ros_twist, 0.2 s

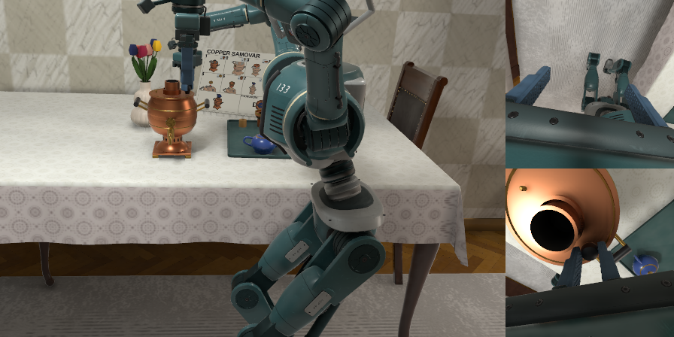R 364 -524 1024, 0 1 -100, -58 -82 -1, 24. L 352 224 1230, 0 0 -100, 0 -100 0, 110. Base. Camera 334 1353 1466, -11 -92 -37, -99 9 5

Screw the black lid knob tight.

right_twist: {linear: {x: 0.000, y: 0.000, z: 0.000}, angular: {x: 0.00, y: 0.00, z: -0.02}}
right_gripper: {position: 0.029}
left_twist: {linear: {x: 0.000, y: 0.000, z: 0.000}, angular: {x: 0.00, y: 0.00, z: 0.00}}
left_gripper: {position: 0.110}
cmd_vel: {linear: {x: 0.000, y: 0.000}, angular: {z: 0.00}}
